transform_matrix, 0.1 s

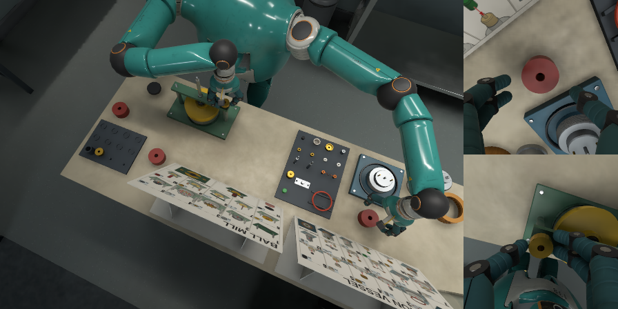R 335 68 144, -1 -1 -100, 33 -95 1, 31, tips 0 -25 146, 12 24 147, -12 23 147. L 480 660 66, 0 0 -100, -59 -81 0, 73, tips 0 45 145, 12 -45 146, -12 -45 146. Base. Camera 756 271 917, -31 -13 -94, -39 92 0
right matrix: 0.945 0.327 -0.007 0.335 0.327 -0.945 -0.011 0.068 -0.010 0.008 -1.000 0.144; gripper: 0.031; thumb: 0.000 -0.025 0.146; index: 0.012 0.024 0.147; middle: -0.012 0.023 0.147
left matrix: 0.808 -0.589 -0.002 0.480 -0.589 -0.808 -0.001 0.660 -0.001 0.001 -1.000 0.066; gripper: 0.073; thumb: 0.000 0.045 0.145; index: 0.012 -0.045 0.146; middle: -0.012 -0.045 0.146
base: 0.000 0.000 0.000

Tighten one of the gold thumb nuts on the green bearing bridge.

right matrix: 0.925 0.379 -0.004 0.335 0.379 -0.925 -0.013 0.068 -0.009 0.011 -1.000 0.144; thumb: 0.000 -0.024 0.146
left gripper: 0.074
